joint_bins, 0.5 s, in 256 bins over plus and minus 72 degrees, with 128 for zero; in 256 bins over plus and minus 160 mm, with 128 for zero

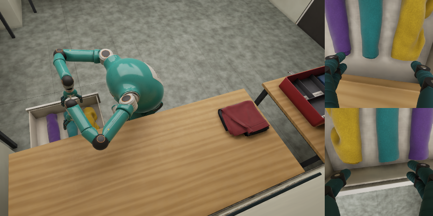R joints 123 51 -67 117 91 -97 100, 450 -42 821, 14 -1 -99, 98 -11 14, 106, tips 0 -62 145, 12 60 147, -12 61 146. L joints 113 71 -61 123 92 -95 72, 473 154 820, 15 -1 -99, -98 11 -15, 122, tips 0 70 146, 12 -69 147, -12 -69 146. Torso joints 279. Base. Camera 336 993 2130, -31 -46 -83, -89 44 8

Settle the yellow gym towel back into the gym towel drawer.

126 124 122 143 124 132 147 214 128 128 128 128 128 128 128 128 128 122 134 124 148 123 135 140 246 128 128 128 128 128 128 128 128 128 127 128 128 128
